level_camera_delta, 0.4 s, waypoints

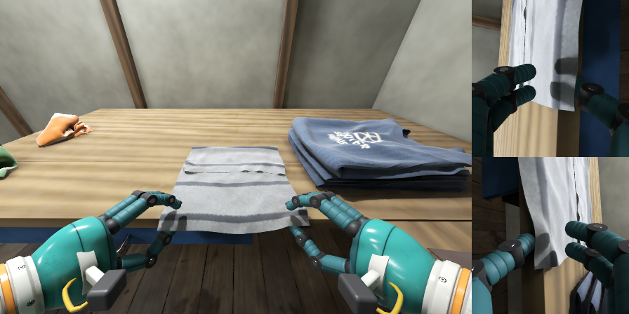R 108 234 174, -50 36 79, 0 -91 42, 28, tips 0 -23 145, 12 22 146, -12 22 147. L -117 234 177, 50 36 79, 0 91 -42, 30, tips 0 25 146, 12 -21 147, -12 -22 147. Base. Head 0 32. Camera 1065, 0 53 85, 100 0 0

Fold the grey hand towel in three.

R499474506500500500500t500500500i500500500m500500500 L500473506500500500497t500495499i500500500m500500500
